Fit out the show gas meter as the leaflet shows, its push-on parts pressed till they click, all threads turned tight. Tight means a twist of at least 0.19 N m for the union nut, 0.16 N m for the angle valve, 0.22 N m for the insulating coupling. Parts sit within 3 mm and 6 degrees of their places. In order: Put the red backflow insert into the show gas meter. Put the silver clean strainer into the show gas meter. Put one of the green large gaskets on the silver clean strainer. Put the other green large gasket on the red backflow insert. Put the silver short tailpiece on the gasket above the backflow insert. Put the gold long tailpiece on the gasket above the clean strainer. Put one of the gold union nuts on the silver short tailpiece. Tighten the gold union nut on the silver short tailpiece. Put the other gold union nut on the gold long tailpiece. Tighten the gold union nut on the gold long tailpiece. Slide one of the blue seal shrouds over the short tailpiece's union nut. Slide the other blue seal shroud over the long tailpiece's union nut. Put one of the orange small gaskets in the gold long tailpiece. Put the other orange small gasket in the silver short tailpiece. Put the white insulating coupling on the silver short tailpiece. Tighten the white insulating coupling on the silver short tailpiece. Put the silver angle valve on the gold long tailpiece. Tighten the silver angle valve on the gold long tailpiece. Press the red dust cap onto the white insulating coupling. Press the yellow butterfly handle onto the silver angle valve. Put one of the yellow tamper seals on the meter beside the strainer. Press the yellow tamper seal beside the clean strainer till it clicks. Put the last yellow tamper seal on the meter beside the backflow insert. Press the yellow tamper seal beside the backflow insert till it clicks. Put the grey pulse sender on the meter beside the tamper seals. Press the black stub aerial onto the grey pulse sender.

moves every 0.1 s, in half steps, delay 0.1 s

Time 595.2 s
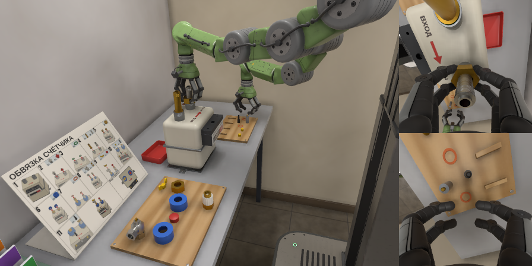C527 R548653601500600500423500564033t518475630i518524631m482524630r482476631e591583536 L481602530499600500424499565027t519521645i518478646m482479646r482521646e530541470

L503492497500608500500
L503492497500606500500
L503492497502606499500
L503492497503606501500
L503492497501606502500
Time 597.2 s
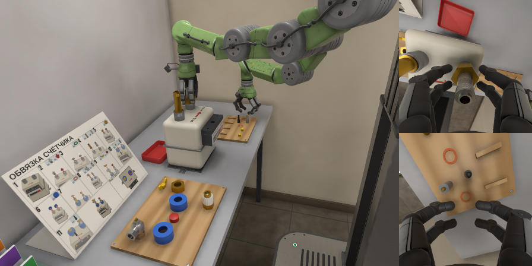C527 R548653601500600500423500564033t518475630i518524631m482524630r482476631e590583536 L481601530500600501504499600049t518532647i518467646m482466646r482532647e530539469

L503498497500394500500
L503498497500394500500m500501500
L503498497500394500500
L502498495500392500500
L500496496500394500500
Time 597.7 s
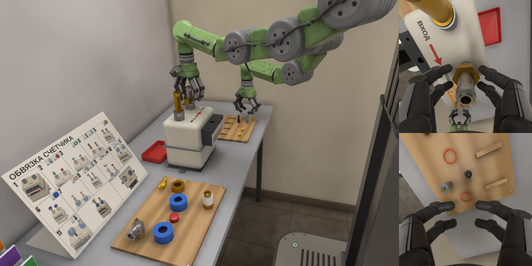C527 R548653601500600500423500564033t518475630i518524631m482524630r482476631e590583536 L481601530499600500417499556049t518532647i518467646m482467647r482532647e530541470

L503498497500394500500
L503498497500392500500
L503498497500392500500
L502496495500394500500
L502498495500394500500
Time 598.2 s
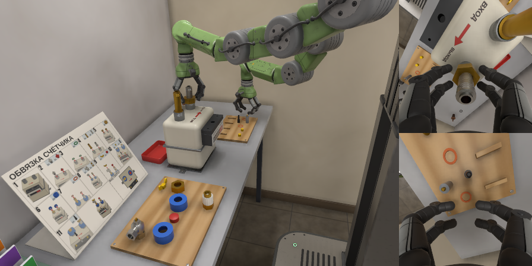C527 R548653601500600500423500564033t518475630i518524631m482524630r482476631e590583536 L481601530500600499408499460049t518532647i518467646m482467647r482532647e530541470

L500498496500392500500
L503498497500392500500
L503498497500394500500
L503496497500394500500
L502498495500394500500
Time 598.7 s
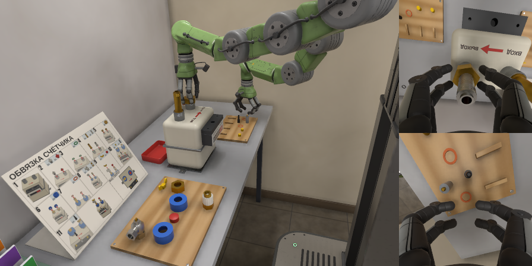C527 R548653601500600500423500564033t518475630i518524631m482524630r482476631e590583536 L481601531501600499484499401049t518532647i518467646m482467647r482532647e529541471

L502498495500394500500t500499500i500501500m500501500r500499500
L502496495501392502500t500493500i500506500m500507500r500493500
L502498495501394502500t500488500i500511500m500512500r500488500
L503498497502426499500t500488500i500511500m500512500r500488500
L503498497502468499500t500496499i500505499m500506499r500495499
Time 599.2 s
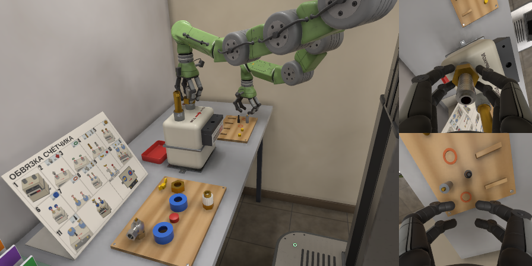C527 R548653601500600500423500564033t518475630i518524631m482524630r482476631e590583536 L481601530501600500573499431034t518524647i518474646m482475647r482525647e529542470

Lt500491496i500515495m500516494r500484494
Lt500484493i500524490m500525489r500474489
Li500523491m500524490r500476490
Lt500486495m500522491
L503496497500502500500i500521492
L503496497500532500500
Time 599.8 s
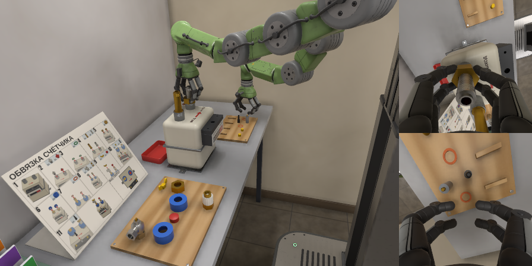C527 R548653601500600500423500564033t518475630i518524631m482524630r482476631e590583536 L481602530501600500578499437027t518521646i518477645m482478646r482523646e529542470

L503496497500574500500t500484494i500524491m500525490r500474489
L503496497500600500500t500486495i500521492m500522492r500477491
L503496497500606500500t500485494i500524491m500524490r500474489
L503496497501606502500t500482493i500527489m500528488r500470487
L503496497501606502500t499480491i500531486m500531485r500467484
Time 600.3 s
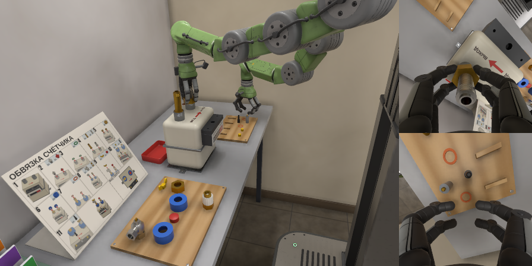C527 R548653601500600500423500564033t518475630i518524631m482524630r482476631e590583536 L481602530501600499522499403027t519521646i518477645m482478646r482523646e529540471

L503496497500608500500t499479491
L503496497500606500500
L503494497500606500500
L503494497500608500500
L503494497500606500500
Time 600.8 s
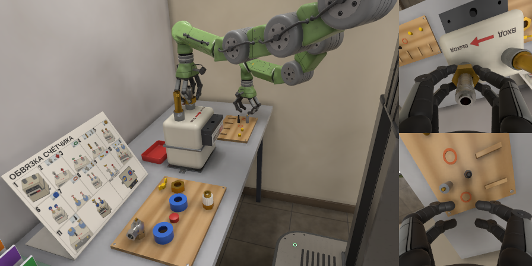C527 R548653601500600500423500564033t518475630i518524631m482524630r482476631e590583536 L481602530500600499430499429026t519520645i518478645m482479646r482522646e530540470

L503494497502606499500
L503494497502606499500
L506494498500608500500
L506494498501608502500e502500499
L505494496500606500500
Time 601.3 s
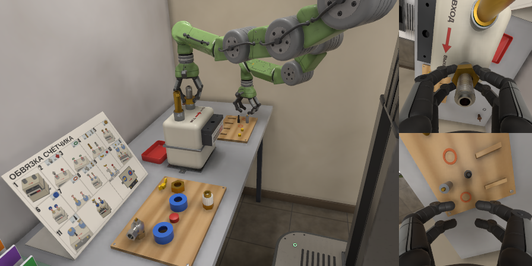C527 R548653601500600500423500564033t518475630i518524631m482524630r482476631e590583536 L481602530499600499402500520027t519520645i518478645m482479646r482522646e530540470

L505494496500606500500
L505494496502606499500
L505494496502606499500e497496499
L505494496500606500500
L505494496500606500500
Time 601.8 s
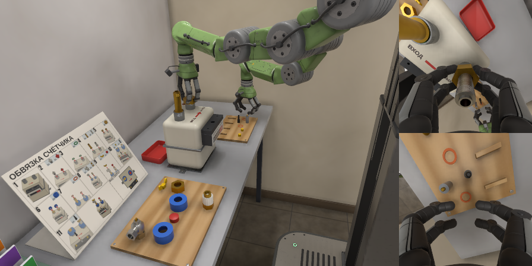C527 R548653601500600500423500564033t518475630i518524631m482524630r482476631e591583536 L481602530499600500464499593027t519520645i518478645m482479646r482522646e530540469

L505494496500606500500
L505494496500608500500
L505494496500608500500
L505494496500606500500
L505494496500604500500t500482492i501528487m501528487r501470486
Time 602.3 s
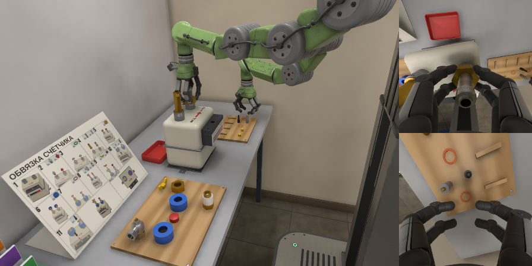C527 R548653601500600500423500564033t518475630i518524631m482524630r482476631e591583536 L481602530499600501559500580026t519520645i518478645m482478646r482522646e530537469

L505496496500578500500t500492497i500513496m500513496r500486495
L505498496500538500500t500501500i500500501m500500501r500500501
L505498496500512500500i500499500m500499500r500501500
Lt500502500i500499500m500499500r500502500
L502500495499468498500t500502500i500499499m500499499r500502499
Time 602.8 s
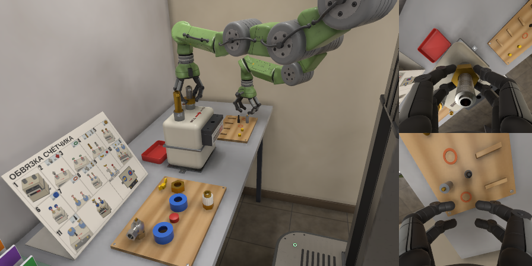C527 R548653601500600500423500564033t518475630i518524631m482524630r482476631e590583536 L481602530500600501593500536030t519522646i518475646m482476647r482524647e530535470

L502500495500424500500t500504500i500498499m500498499r500504500
L502498495500400500500t500508501i500493500m500493500r500507501
L504498494502394499500t499509501m500492500
L502498495501392502500m500493500r500505500
L503500497500392500500t500503500m500497500
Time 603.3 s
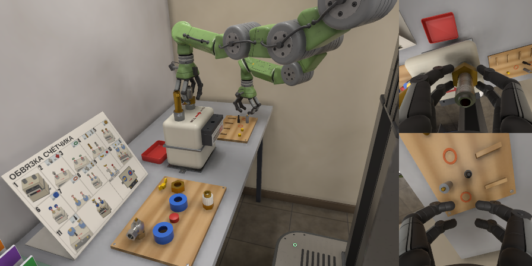C527 R548653601500600500423500564033t518475630i518524631m482524630r482476631e590583536 L481602530500600501552499586044t519530646i518469646m482469646r482530647e530538469

L501498497500394500500m500500501
L502498495500394500500r500501500
L503498497500394500500m500501500
L503498497500392500500m500501500
L503496497500394500500
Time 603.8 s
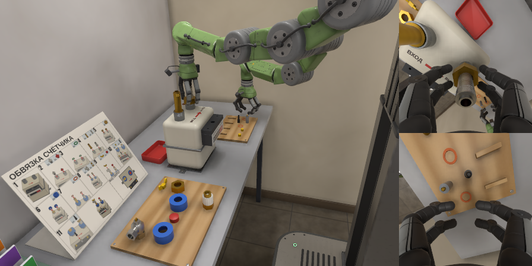C527 R548653601500600500423500564033t518475630i518524631m482524630r482476631e590583536 L481602530499600500455499589049t519533646i518468646m482467647r482532646e530541469

L503498497500394500500
L501496497500394500500i500500501
L502498495500392500500
L502498495500392500500
L502498495500394500500
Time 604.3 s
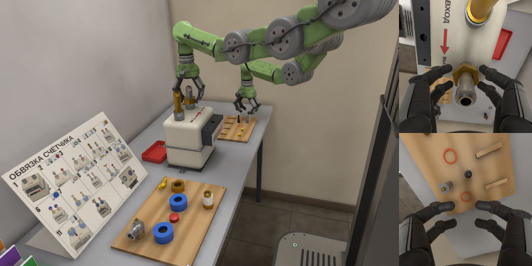C527 R548653601500600500423500564033t518475630i518524631m482524630r482476631e590583536 L481602530499600499400499510050t519533646i518467647m482467647r482532646e530541470

L503496497500394500500
L503498497500392500500
L501496497500392500500
L502498495500394500500
L502498495500394500500
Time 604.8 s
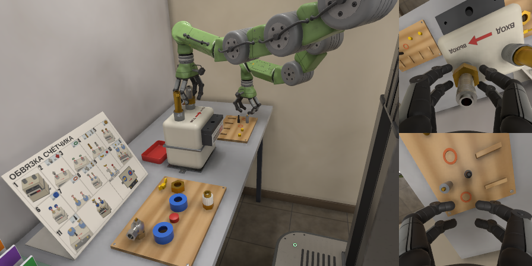C527 R548653601500600500423500564033t518475630i518524631m482524630r482476631e590583536 L481602531500600499439499421049t519533646i518467647m482467647r482532646e529541471

L502498495500392500500
L502498495500392500500
L502498495500394500500t500499500i500502500m500501500r500499500
L503498497501394502500t500494500i500507500m500507500r500494500
L503498497501394502500t500488500i500513500m500512500r500488500
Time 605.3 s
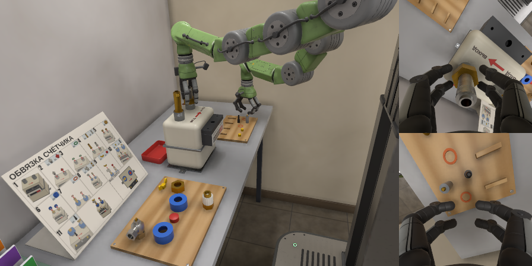C527 R548653601500600500423500564033t518475630i518524631m482524630r482476631e590583536 L481602530501600499534499406049t519533646i518468647m482468647r482532646e529541470

L502498495500426500500t500488500m500512500r500488500
L502496495500468500500t500496499i500507498m500506498r500494499
Lt500492497i500516494m500516494r500485495
Lt500483492i500529486m500528487r500473487
Lt500479491i500534483m500533484r500467484
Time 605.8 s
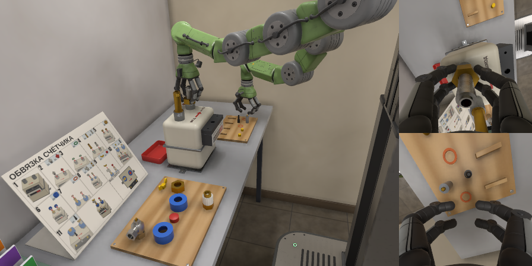C527 R548653601500600500423500564033t518475630i518524631m482524630r482476631e590583536 L481602530501600500578499437029t519522646i518477647m482477646r482524646e529542470

hold
L503494497502502499500t499482492
L503494497502532499500m500531486
L505494496501576502500
L503494497501600502500
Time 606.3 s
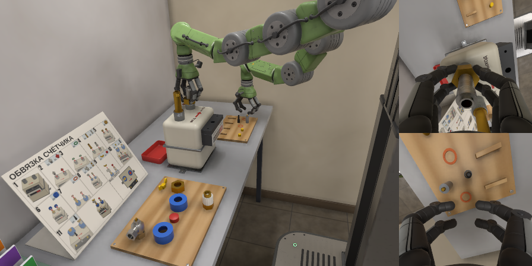C527 R548653601500600500423500564033t518475630i518524631m482524630r482476631e590583536 L481602530502600500572499430026t519520645i518478646m482478645r482523646e529542470

L503494497500606500500
L502494495500606500500
L503494497500606500500
L503494497500608500500
L503494497502608499500
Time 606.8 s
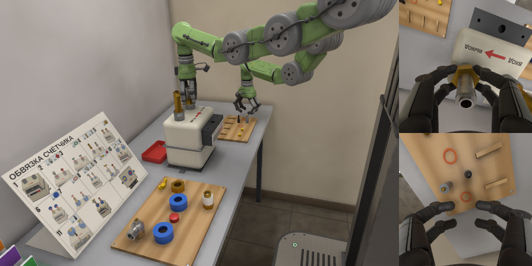C527 R548653601500600500423500564033t518475630i518524631m482524630r482476631e590583536 L481603530500600499483499401026t519520645i518478646m482479645r482523646e529541470

L503494497502606499500
L503494497500606500500
L503494497500606500500
L503494497500606500500
L503494497500606500500
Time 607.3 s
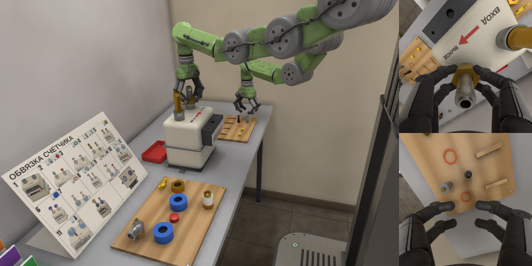C527 R548653601500600500423500564033t518475630i518524631m482524630r482476631e590583536 L481603530500600499408499461026t519520645i518478646m482479645r482523646e530541470

L503494497500606500500
Re497496503 L504494498500606500500e500500500
L504494498500606500500
L506494498500608500500
L506494498500608500500
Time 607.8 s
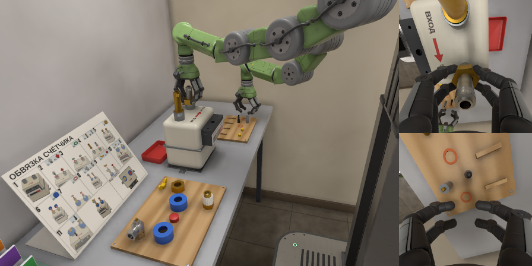C527 R548653601500600500423500564033t518475630i518524631m482524630r482476631e590583536 L481603530499600499418499557026t519520645i518478646m482479645r482523646e530541470

L506494498500606500500
L506494498500606500500
L505494496500606500500
L505494496500606500500
L505494496500606500500
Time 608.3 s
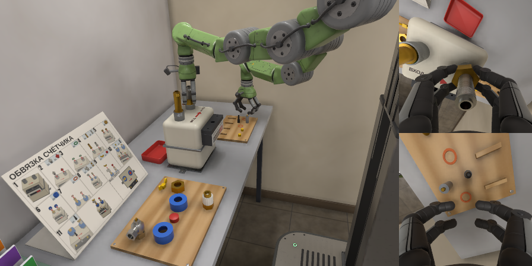C527 R548653601500600500423500564033t518475630i518524631m482524630r482476631e590583536 L481603530499600501503499600026t519520645i518478646m482479645r482523646e530540469

L505494496500606500500
L505494496500608500500
L505494496500606500500t499483493i500529487m500528488r500471487
L505494496500578500500t500492498i500514496m500513496r500486496
L505494496500538500500t500501500i500500501m500500501r500500501
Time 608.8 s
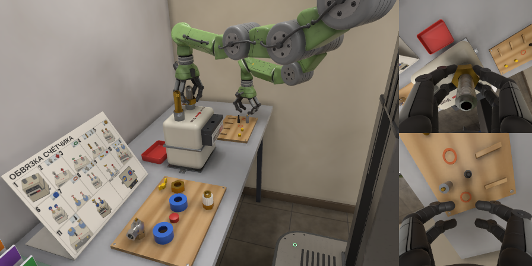C527 R548653601500600500423500564033t518475630i518524631m482524630r482476631e591583536 L481603530500600501586499551026t519520645i518478646m482479645r482523646e530537469

L505496496500512500500i500499500m500499500r500501500
Lt500502499i500499499m500499499r500501499
L505498496500468500500t500502500i500499499m500499499r500502499
L502498495500424500500t500504500i500498499m500498499r500504500
L502498495500400500500t500508501i500493500m500493500r500507501
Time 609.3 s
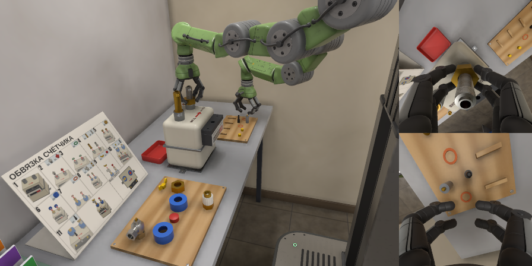C527 R548653601500600500423500564033t518475630i518524631m482524630r482476631e590583536 L481602530500600501590500544032t519523645i518475646m482475646r482525646e530536470

L502500495500394500500t499508501m500492500
L503498497500392500500t499507501m500493500
L503498497500392500500t499503501m500497501r500502500
L502498495501394502500m500500501
L502500495501394502500r500501500
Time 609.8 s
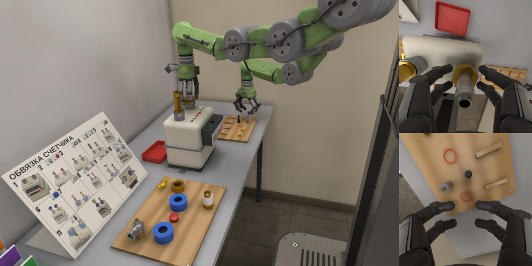C527 R548653601500600500423500564033t518475630i518524631m482524630r482476631e590583536 L481602531500600501513499599048t518533646i518468646m482466646r482531647e530539470

L503500497500392500500
L503496497500392500500
L502498495500394500500
L503498497500394500500
L503496497500394500500
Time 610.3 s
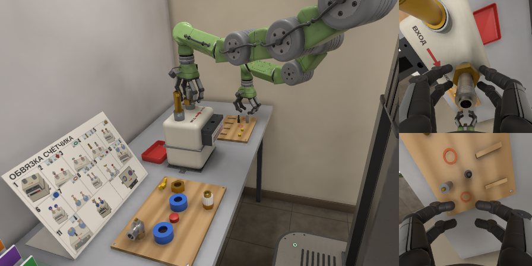C527 R548653601500600500423500564033t518475630i518524631m482524630r482476631e590583536 L481603530499600500423499564049t518533647i518468646m482467647r482532647e530541470

L503496497500392500500
L502498495500392500500
L502498495500394500500
L500498496500394500500
L503498497500394500500
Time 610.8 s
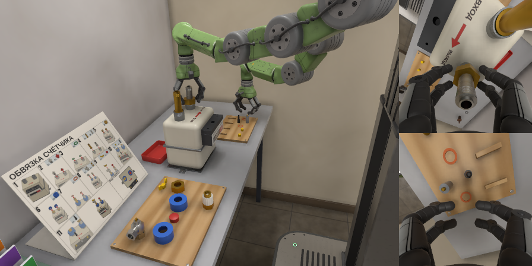C527 R548653601500600500423500564033t518475630i518524631m482524630r482476631e590583536 L481603530500600499405499470049t518533647i518468646m482467647r482532647e530541470

L503498497500394500500
L503496497501392502500
L502496495501392502500
L504500494500394500500
L502496495502394499500
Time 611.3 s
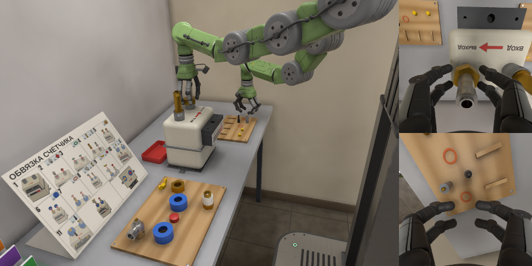C527 R548653601500600500423500564033t518475630i518524631m482524630r482476631e590583536 L481603530500600499475499403049t518533647i518468646m482467647r482532647e530541470

L502498495502392499500t500499500i500501500m500501500r500499500
L502500495500392500500t500493500i500506500m500507500r500493500
L500498496500394500500t500488500i500511500m500512500r500488500
L503496497500426500500t500488500i500511500m500512500r500488500
L503496497500468500500t500496499i500505499m500506499r500494499
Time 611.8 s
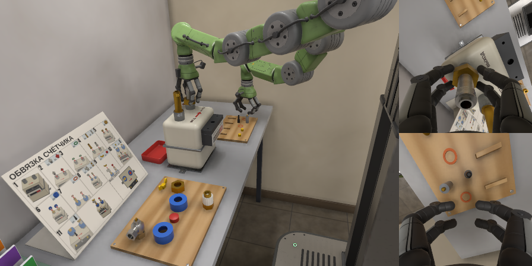C527 R548653601500600500423500564033t518475630i518524631m482524630r482476631e590583536 L481603530501600500568499427038t518526647i518473646m482473647r482527647e529542470

Lt500491496i500516495m500516494r500484494
Lt500482492i500528488m500529487r500471487
Lt500479490i500533484m500533483r500467483
Li500532485m500532485r500467484
hold
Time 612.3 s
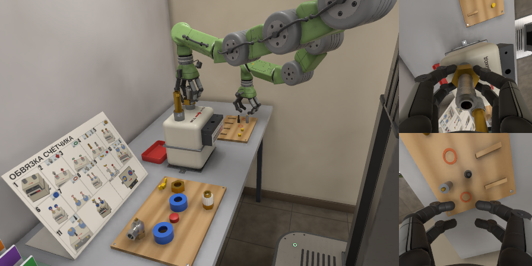C527 R548653601500600500423500564033t518475630i518524631m482524630r482476631e590583536 L481603530501600500578499437027t518520645i518477645m482478646r482523646e529542470

L503494497500530500500t500481492
L503494497500572500500
L503494497502596499500
L503494497502602499500
L503494497501604502500
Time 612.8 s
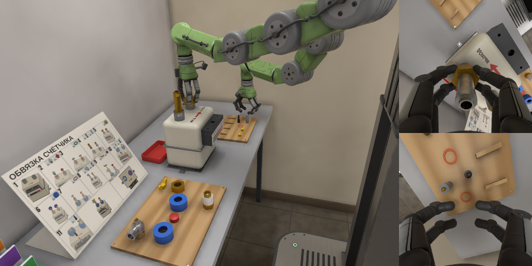C527 R548653601500600500423500564033t518475630i518524631m482524630r482476631e590583536 L481603530502600499535499406026t519520645i518477645m482478646r482523646e529541470

L503494497501604502500
L503494497500602500500
L503494497500602500500
L503494497500602500500
L503494497500604500500
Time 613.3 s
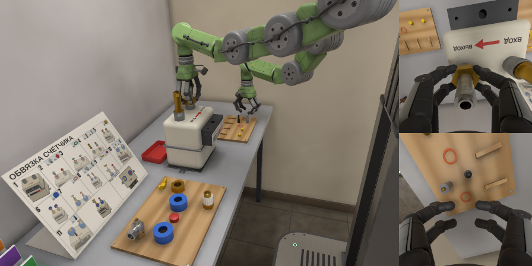C527 R548653601500600500423500564033t518475630i518524631m482524630r482476631e590583536 L481603530500600499443499418026t519520645i518477645m482478646r482523646e530541470

L503494497500604500500
L504494498500602500500
L504494498502602499500
L505494496502602499500
Re497496503 L506494498500602500500e500502500
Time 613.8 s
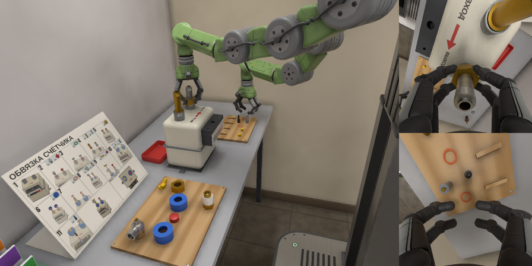C527 R548653601500600500423500564033t518475630i518524631m482524630r482476631e590583536 L481603530500600499400500500026t519520645i518477645m482478646r482523646e530540470

L506494498500602500500
L506494498500602500500
L505494496500602500500
L505494496500602500500
L505494496500602500500
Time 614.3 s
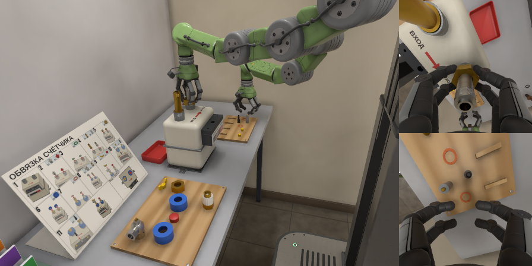C527 R548653601500600500423500564033t518475630i518524631m482524630r482476631e590583536 L481603530499600500443500582026t519520645i518477645m482478646r482523646e530541470

L505494496502602499500
L505494496502602499500
L505494496500582500500
L505494496500556500500
L505494496500540500500
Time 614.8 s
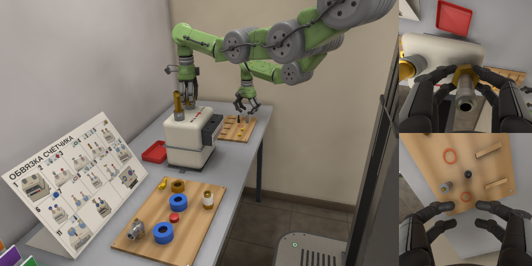C527 R548653601500600500423500564033t518475630i518524631m482524630r482476631e590583536 L481603530499600501523499597027t519520645i518477645m482479646r482523646e530540469

L505494496500536500500
L505494496500526500500t499482493i501532485m501530486r501466484
Lt498483493i501534484m501529486r501466483
L503498497500496500500i501534484m501528486r501465483
Li501534484m501528486r501465483
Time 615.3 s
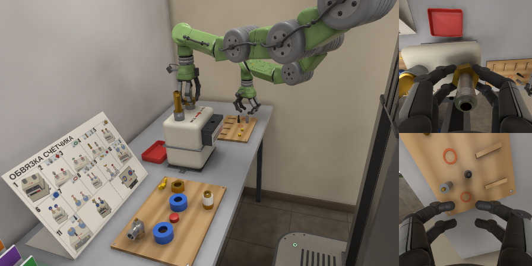C527 R548653601500600500423500564033t518475630i518524631m482524630r482476631e590583536 L481603530500600501540499591027t520519645i518476646m482480645r482524646e530539469

Li502534484m502529486r502466483
L502496495500506500500i502534484m502529486r502466483
Li502534484m502529486r502466483
Lt499489496i501521492m501518493r501478492
Lt500498499i500504499m500503499r500496499
Lt500501500i500499500m500499500r500501500
